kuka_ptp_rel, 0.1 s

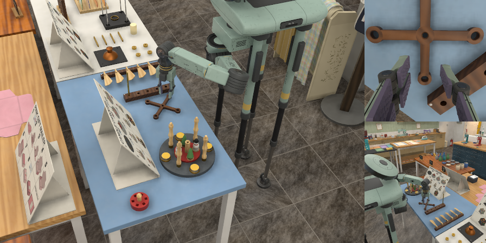R joints -81 107 70 137 64 91 74, 526 37 68, 1 0 -100, 72 -69 0, 42. Torso joints 616. Base. Camera 1093 1553 1430, -29 -66 -70, -93 38 2

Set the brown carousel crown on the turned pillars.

PTP_REL {A1 0.08, A2 -0.41, A3 0.87, A4 0.31, A5 0.67, A6 -0.38, A7 0.13}
GRIP(35.9)
